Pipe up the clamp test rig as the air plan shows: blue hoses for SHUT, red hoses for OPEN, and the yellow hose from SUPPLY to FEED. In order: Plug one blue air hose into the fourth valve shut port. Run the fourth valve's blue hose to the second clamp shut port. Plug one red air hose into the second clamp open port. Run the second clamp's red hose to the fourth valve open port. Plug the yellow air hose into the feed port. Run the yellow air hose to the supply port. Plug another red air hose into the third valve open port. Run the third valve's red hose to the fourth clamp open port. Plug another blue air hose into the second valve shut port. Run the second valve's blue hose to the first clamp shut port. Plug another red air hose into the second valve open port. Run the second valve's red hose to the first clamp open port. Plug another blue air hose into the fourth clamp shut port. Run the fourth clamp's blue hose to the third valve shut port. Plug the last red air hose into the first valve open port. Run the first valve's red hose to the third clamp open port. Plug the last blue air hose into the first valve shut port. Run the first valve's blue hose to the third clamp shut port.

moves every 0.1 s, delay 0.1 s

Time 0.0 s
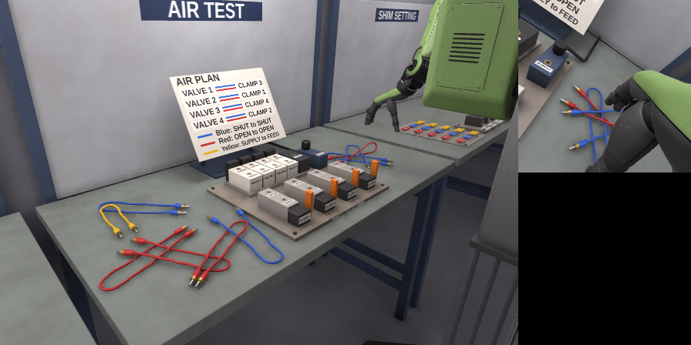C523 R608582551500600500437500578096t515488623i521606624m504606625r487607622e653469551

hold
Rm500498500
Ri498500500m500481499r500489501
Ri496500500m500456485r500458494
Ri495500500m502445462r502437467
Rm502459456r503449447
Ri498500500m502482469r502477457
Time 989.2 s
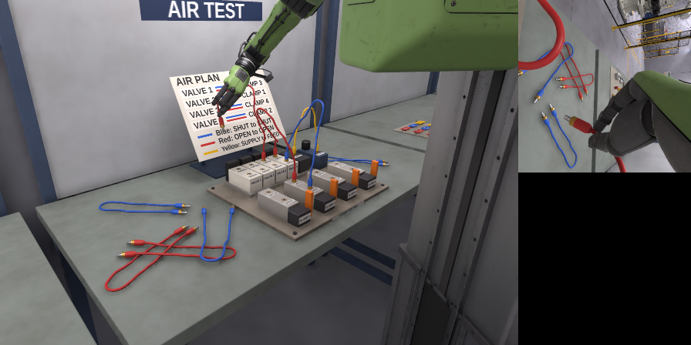C523 R472560511434575497505501400000t521537625i522558627m506533591r489544613e528484483

R507493503504492508500
R506493503504493507500
R506494504504494507500
R506494504504495506500
R506495503503495506500
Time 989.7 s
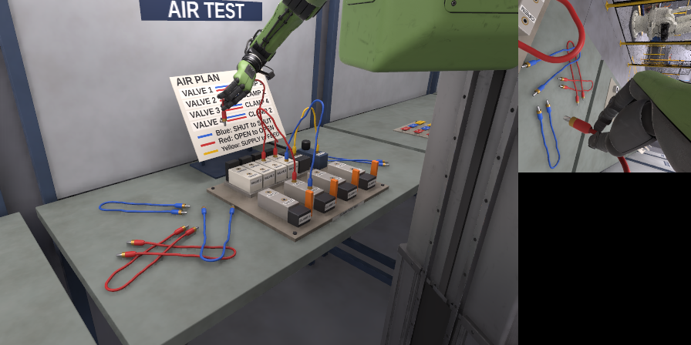C523 R475555513425565492519510402000t521537625i522558627m506533591r489544613e529485483

R505495502503496505500
R504496502503496504500
R503496501503497504500
R503497501502498504500
R503497501501498503500
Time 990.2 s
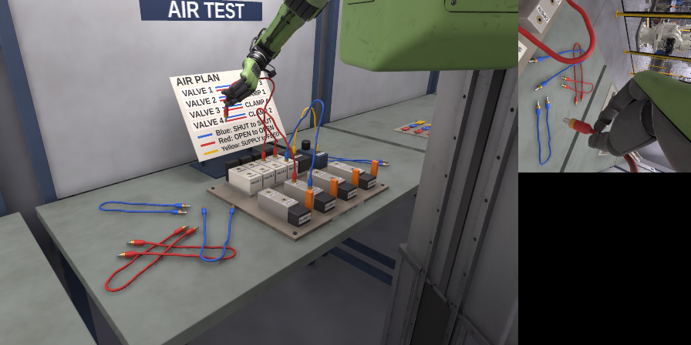C523 R477553514420559489525517405000t521538625i522558627m506533591r489544613e530485483

R502498501501498502500
hold
hold
hold
hold
B500500497
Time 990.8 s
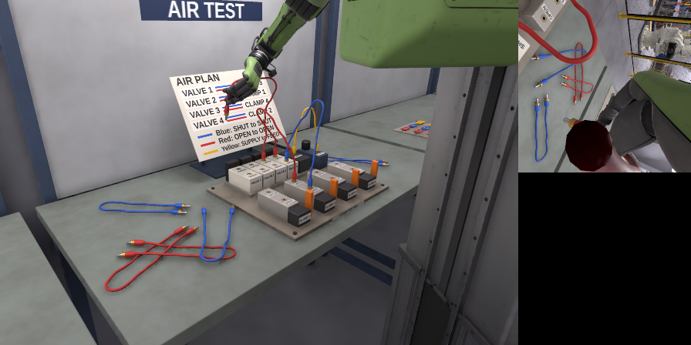C523 R478552515418556488527519406000t521538625i522558627m506533591r489544613e530485483

B500500487
B500500472
R503500501 B500500458
B500500447
B500500438
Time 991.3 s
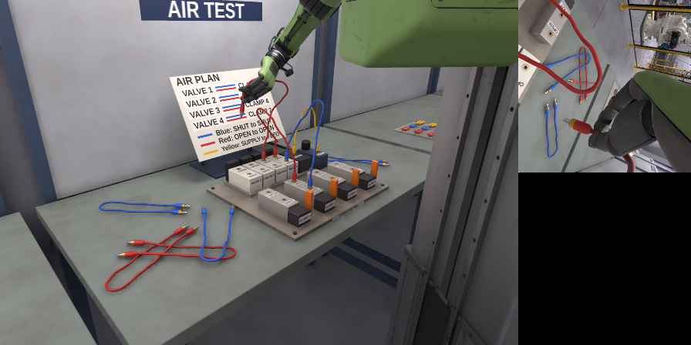C523 R493552522417556496518519404000t521538625i522558627m506533591r489544613e539485485

B500500432
R501499500 B500500428
B499500428
B499500431
R500500500 B499500436
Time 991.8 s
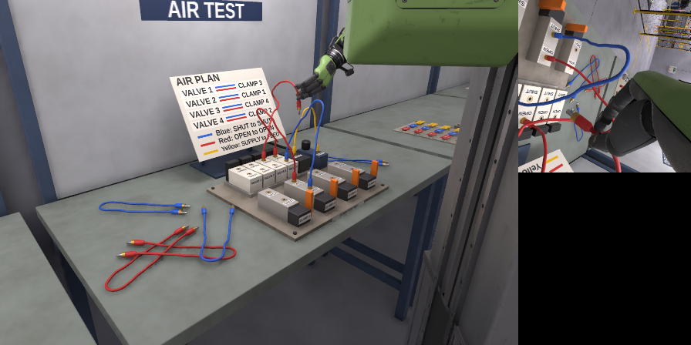C523 R538552534419556518492519402000t520538625i522557626m506533591r489544613e572485487

B499500444
B499500455
R498500500 B499500468
R497500500 B499500483
hold
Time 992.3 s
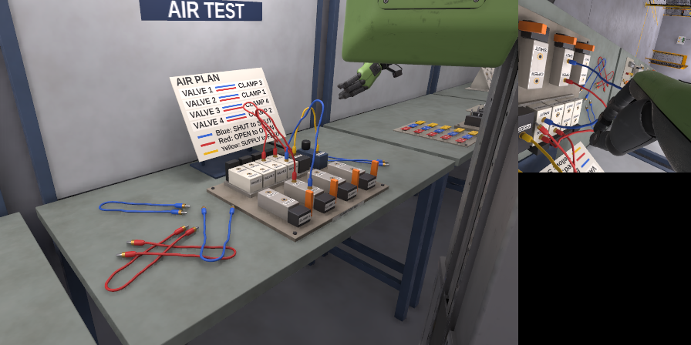C523 R569552535423556532475519405000t520540625i521555626m506533591r489544613e596485482

R497500501
hold
hold
hold
R500500500500500500500
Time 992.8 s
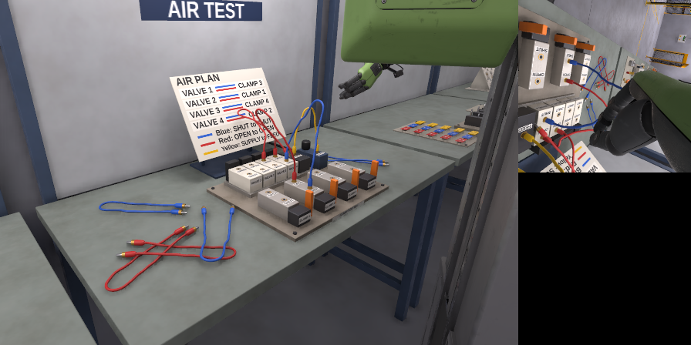C523 R568552535424556532475520405000t520540625i521555626m506533591r489544613e597485482

hold
hold
hold
hold
hold
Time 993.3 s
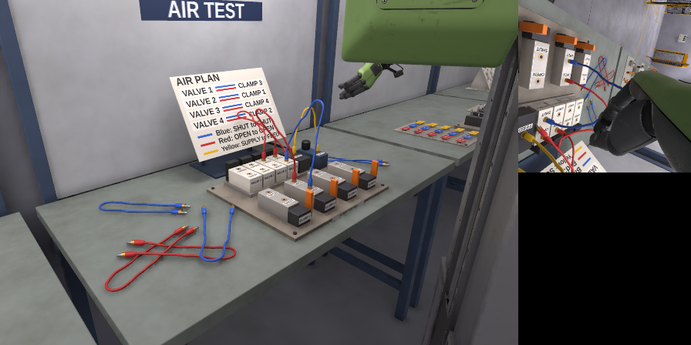C523 R568552535424556532475520405000t520540625i521555626m506533591r489544613e597485482

hold
hold
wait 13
Rt499492500i499508501r498509506
Rr499514507
Ri500508500r500515507
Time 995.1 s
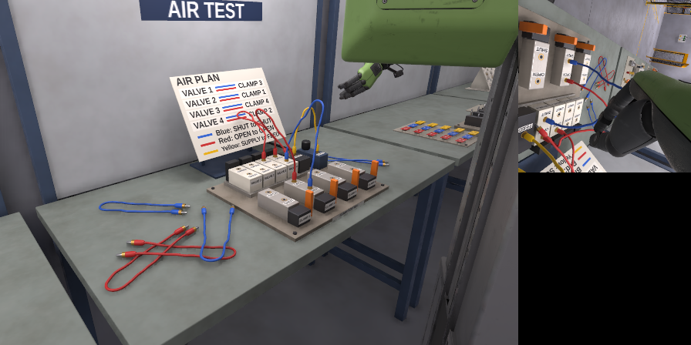C523 R568552535424556532475520405000t520537625i521558626m506533591r489549617e597485482

Ri500503499r501516505
Ri500500499r500516504
Rr499516503
Rr498517502
Rr498517501
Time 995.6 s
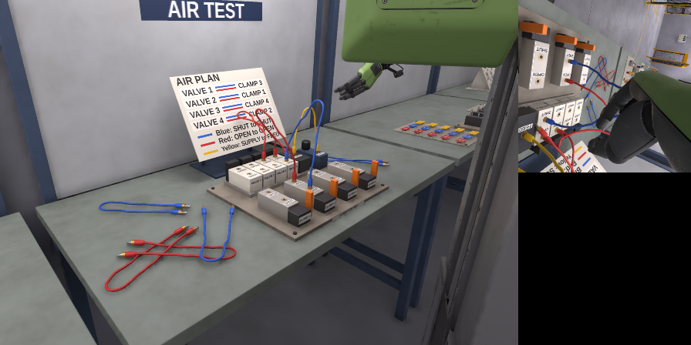C523 R568552535424556532475520405001t519532625i521562626m506533591r488575624e597485482

Rr499517500
Rr499517498
Rr499517497
Rr499517496
Rr499517495
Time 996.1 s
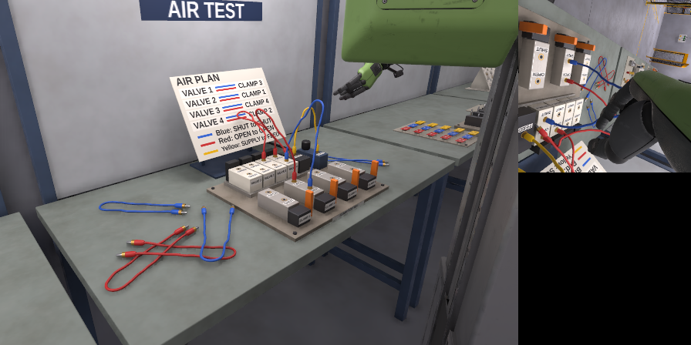C523 R568552535424556532475520405001t519532625i521562625m506533591r486602623e597485482

R497499500499501499500r499516494
R494499501497501499500r498516492
R490498501496502498500r498516491
R487498502495503497500r498515490
R484497502493504496500r499514489
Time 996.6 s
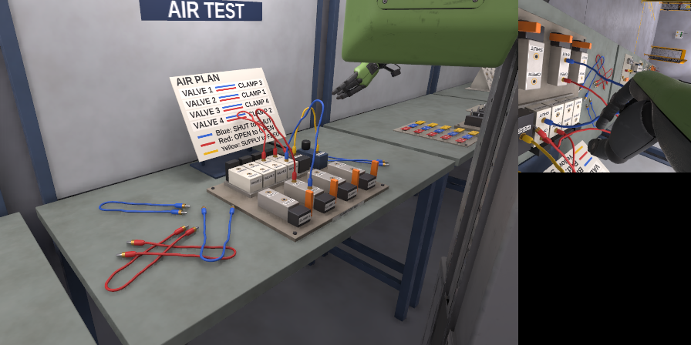C523 R565552536426559531473516405001t519532625i521562625m506533591r484629612e596484482

R481497502492504495500r499513488
R476497504492505493500r499510491
R473497504492506492500
R471497504492507492500
R470498504493507491500r500500499
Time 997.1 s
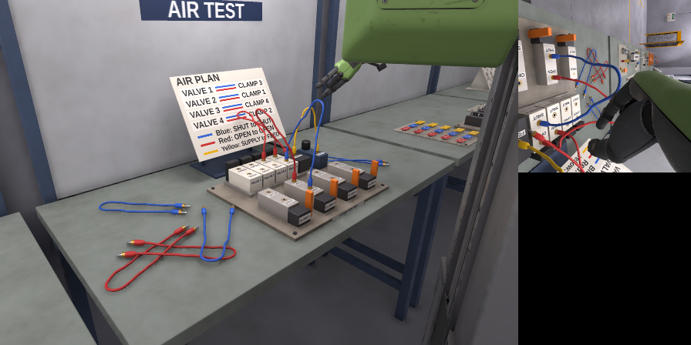C523 R553551538437572528465505407001t519532625i521562625m506533591r482645597e591479485

R469498504494507490500r500501498
R469497504495507490500r500500499
R469497504497508491500
R470497504498508491500r500499501
R473497503498507492500
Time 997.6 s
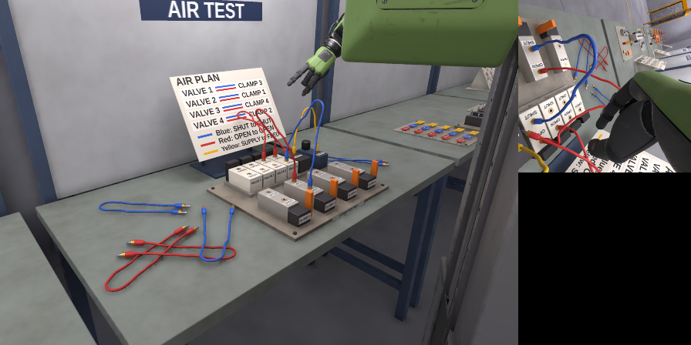C523 R537550540455585529453505412001t519532625i521562625m506533591r482645597e582471489

R475498502499507493500
R478498503500506494500
R481498503501506494500
R484498502500505495500
R486499501501504497500
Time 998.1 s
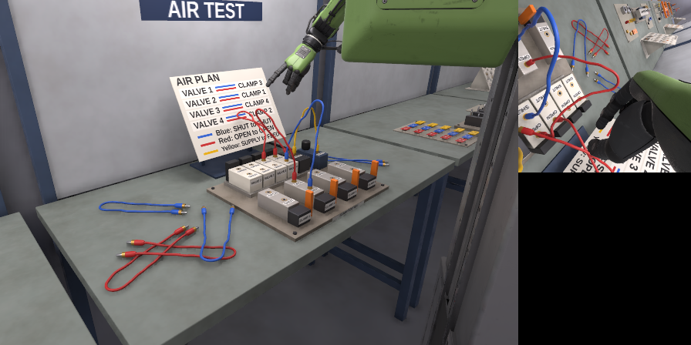C523 R525549541471590532443511418001t519532625i521562625m506533591r482645597e572465491

R488499500501504497500
R490499501501503498500
R494499500500502499500
hold
hold
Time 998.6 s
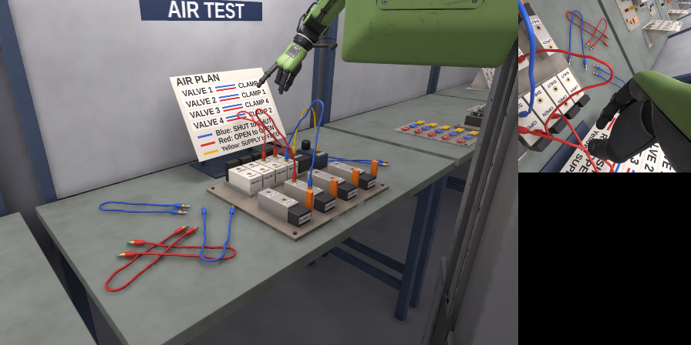C523 R520549542476591535439514422001t519532625i521562625m506533591r482645597e568462491

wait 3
R500500500
hold
hold
R501501500
R501506500e500506500
R500512499e499513500
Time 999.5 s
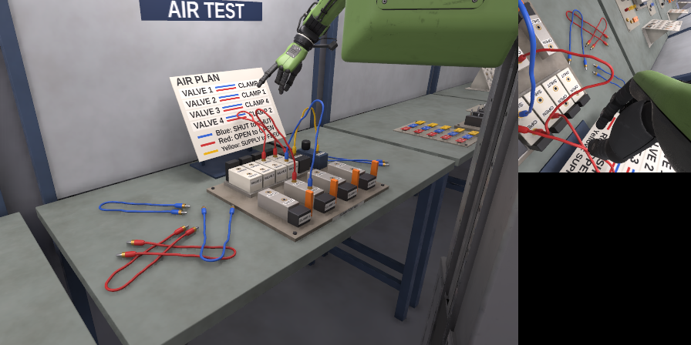C523 R521549542476591535439514422001t519532625i521562625m506533591r482645597e568462491

R499518500e499518500
R499523501e499521500
R499528501e500523500
R500526500e500523500
R500524500e500522500
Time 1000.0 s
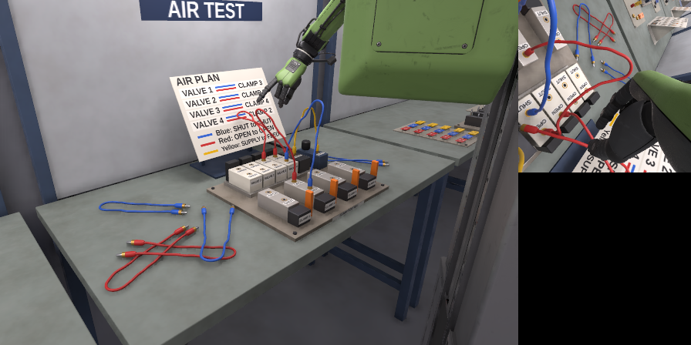C523 R521562542477591535439515422001t519532625i521562625m506533591r482645597e568472491

R499522501e500522500
R499523501e500522500
R499522501499499500500e499521500
R500522501e499522500
R500523501e500522500
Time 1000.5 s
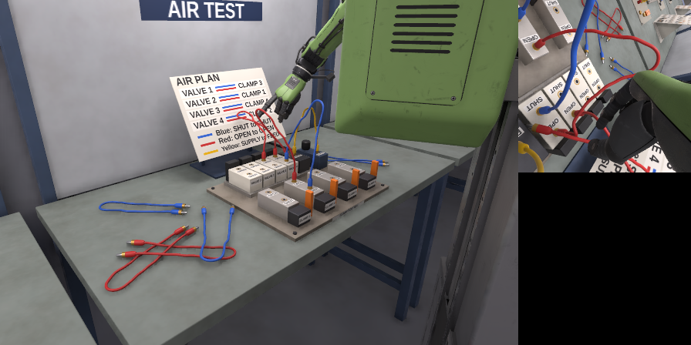C523 R521574542477591535439515422001t519532625i521562625m506533591r482645597e568485491

R499523501e500522500
R499523501e500522500
R499521501e500521500
R499516501e499521500
R499510501
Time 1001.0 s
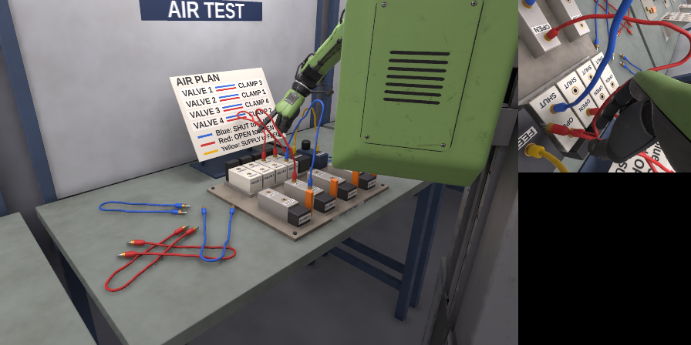C523 R521586542476591535439514422001t519532625i521562625m506533591r482645597e568497491

R500504500
hold
hold
hold
hold
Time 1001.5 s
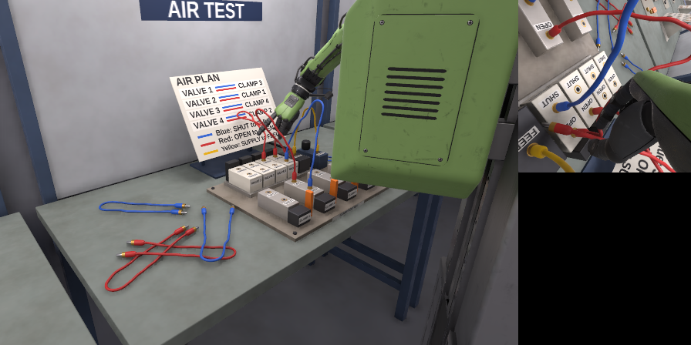C523 R521587542476591534440514422001t519532625i521562625m506533591r482645597e568501491

R499502499501500500500
R499503499
R499503499501501500500
R499503499501501500500
R499502499
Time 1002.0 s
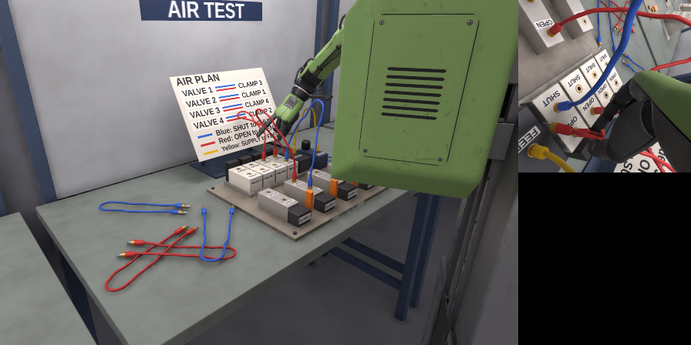C523 R520589542476590536439515422001t519532625i521562625m506533591r482645597e568501491

R499502500501500499500
hold
hold
hold
hold
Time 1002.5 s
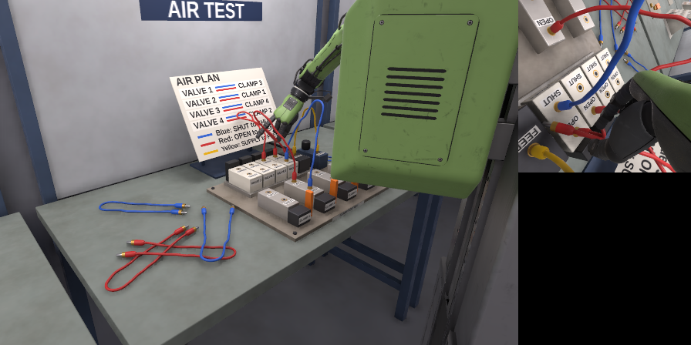C523 R520589542477590537439516422001t519532625i521562625m506533591r482645597e568501491

hold
hold
hold
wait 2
R500503500
R500509500e502508500
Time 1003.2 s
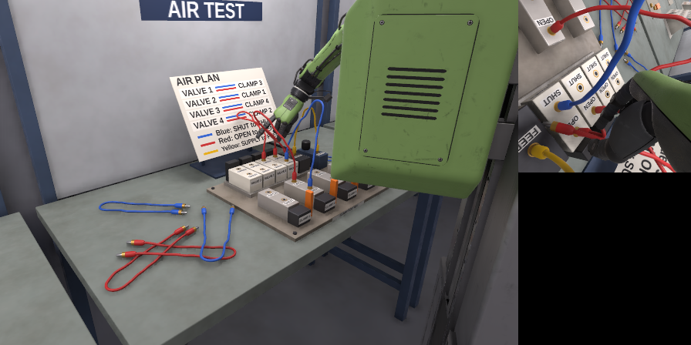C523 R520589542477590537439516422001t519532625i521562625m506533591r482645597e568501491

R500517500e501515500
R500521500e501519500
R500519501e501517500
R499511501
hold
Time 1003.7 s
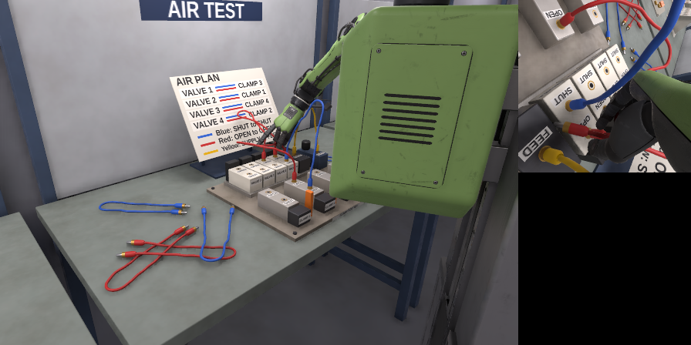C523 R520597542477590537439516422001t519532625i521562625m506533591r482645597e568509491

R500499499
hold
hold
hold
hold
